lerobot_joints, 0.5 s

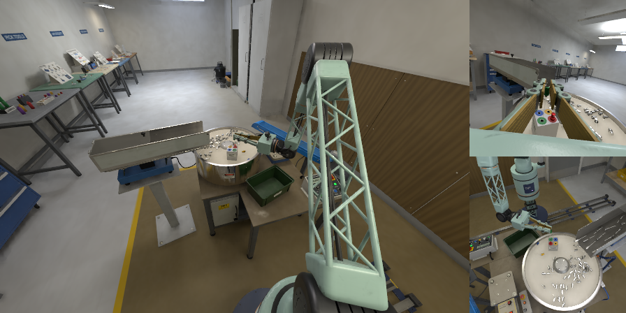R joints 25 58 110 106 85 11, 903 -56 208, 67 74 -3, 74 -67 1, 12. Torso joints 155. Camera 62 188 769, 74 -20 -64, -26 -97 0
{"j1.pos": 25.3, "j2.pos": 57.5, "j3.pos": 110.5, "j4.pos": 106.3, "j5.pos": 84.8, "j6.pos": 11.0, "grip.pos": 7, "t1.pos": 154.8}

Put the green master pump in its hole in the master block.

{"j1.pos": 25.3, "j2.pos": 59.0, "j3.pos": 110.2, "j4.pos": 107.2, "j5.pos": 87.4, "j6.pos": 10.4, "grip.pos": 5, "t1.pos": 155.0}
